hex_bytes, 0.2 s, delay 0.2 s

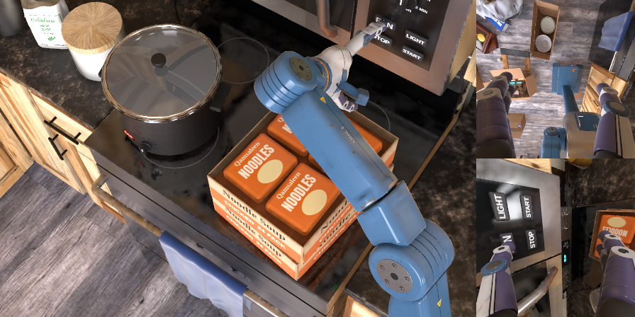R 151 977 719, 58 60 55, -36 79 -50, 126, tips 0 -75 146, 12 74 147, -12 74 147. L -393 1075 113, 0 100 0, 59 0 81, 126, tips 0 75 145, 12 -74 147, -12 -74 147. Camera 2458, -6 87 49, 100 7 0

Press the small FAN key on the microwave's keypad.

8058068027F980281D0008007ED7FF800800800800800800800800800800800800000800800800800800800800800800
